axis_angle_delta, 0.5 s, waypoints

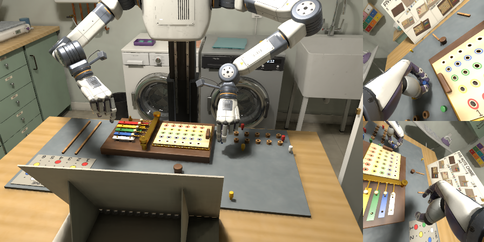R 559 -181 1022, 0 1 -100, 54 84 0, 30, tips 15 16 124, 15 77 125, 6 44 74, -10 40 66, -22 39 59. L 483 205 914, 0 0 -100, -100 3 0, 5, tips 14 -35 124, 24 -54 126, 7 -55 125, -10 -41 58, -21 -41 53. Base. Camera 1418 181 1490, -87 -11 -48, -12 99 -2

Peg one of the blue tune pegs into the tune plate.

right position: 0.0 0.0 0.0; gripper: 3.0; thumb: 0.0 0.0 0.0; index: 0.0 0.0 0.0; middle: 0.0 0.0 -0.1; ring: 0.0 0.0 0.0; little: 0.0 0.0 0.0
left position: 0.0 -1.4 4.4; rotation: -0.66 0.75 -0.01 0.5; gripper: 0.0; thumb: 0.2 -0.9 -0.3; index: -0.1 0.6 -0.3; middle: 0.0 0.3 -0.1; ring: 0.0 -0.2 -0.3; little: 0.0 0.0 -0.2
base: 0.0 0.0 0.0
